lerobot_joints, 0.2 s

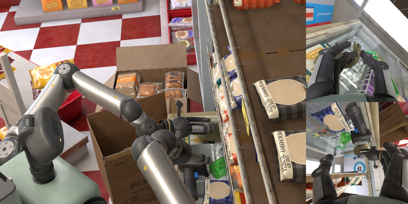R joints -12 115 68 141 -73 27 61, 413 -218 1007, 57 23 -79, -38 93 0, 122, tips 0 -71 145, 23 69 147, 0 69 147, -23 69 147. L joints 109 20 -105 110 -34 -47 -104, 648 -107 903, 83 -46 -33, -28 -84 46, 3, tips 0 15 147, 23 -23 148, 0 -6 143, -23 -19 150. Torso joints 478. Camera -379 -1018 2109, 52 60 -61, 69 -71 -11
{"right_j1.pos": -11.6, "right_j2.pos": 114.9, "right_j3.pos": 67.7, "right_j4.pos": 141.3, "right_j5.pos": -73.0, "right_j6.pos": 26.6, "right_j7.pos": 61.3, "right_grip.pos": 97, "right_thumb_x.pos": 0.0, "right_thumb_y.pos": -70.9, "right_thumb_z.pos": 145.0, "right_index_x.pos": 23.0, "right_index_y.pos": 69.0, "right_index_z.pos": 146.8, "right_middle_x.pos": 0.0, "right_middle_y.pos": 69.2, "right_middle_z.pos": 146.7, "right_ring_x.pos": -23.0, "right_ring_y.pos": 69.1, "right_ring_z.pos": 146.8, "left_j1.pos": 109.2, "left_j2.pos": 19.7, "left_j3.pos": -105.2, "left_j4.pos": 110.4, "left_j5.pos": -34.2, "left_j6.pos": -46.7, "left_j7.pos": -103.9, "left_grip.pos": 2, "left_thumb_x.pos": 0.0, "left_thumb_y.pos": 14.8, "left_thumb_z.pos": 146.7, "left_index_x.pos": 23.0, "left_index_y.pos": -23.1, "left_index_z.pos": 148.0, "left_middle_x.pos": 0.0, "left_middle_y.pos": -5.6, "left_middle_z.pos": 143.4, "left_ring_x.pos": -23.0, "left_ring_y.pos": -18.8, "left_ring_z.pos": 149.6, "t1.pos": 478.1}

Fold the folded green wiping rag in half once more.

{"right_j1.pos": -11.6, "right_j2.pos": 114.9, "right_j3.pos": 67.7, "right_j4.pos": 141.3, "right_j5.pos": -73.0, "right_j6.pos": 26.6, "right_j7.pos": 61.3, "right_grip.pos": 97, "right_thumb_x.pos": 0.0, "right_thumb_y.pos": -70.8, "right_thumb_z.pos": 145.1, "right_index_x.pos": 23.0, "right_index_y.pos": 68.9, "right_index_z.pos": 146.9, "right_middle_x.pos": 0.0, "right_middle_y.pos": 69.1, "right_middle_z.pos": 146.8, "right_ring_x.pos": -23.0, "right_ring_y.pos": 69.1, "right_ring_z.pos": 146.9, "left_j1.pos": 107.4, "left_j2.pos": 19.7, "left_j3.pos": -101.9, "left_j4.pos": 109.9, "left_j5.pos": -39.4, "left_j6.pos": -46.6, "left_j7.pos": -95.6, "left_grip.pos": 0, "left_thumb_x.pos": 0.0, "left_thumb_y.pos": 9.2, "left_thumb_z.pos": 144.8, "left_index_x.pos": 23.0, "left_index_y.pos": -22.2, "left_index_z.pos": 147.6, "left_middle_x.pos": 0.0, "left_middle_y.pos": 0.9, "left_middle_z.pos": 140.4, "left_ring_x.pos": -23.0, "left_ring_y.pos": -16.8, "left_ring_z.pos": 148.6, "t1.pos": 478.1}
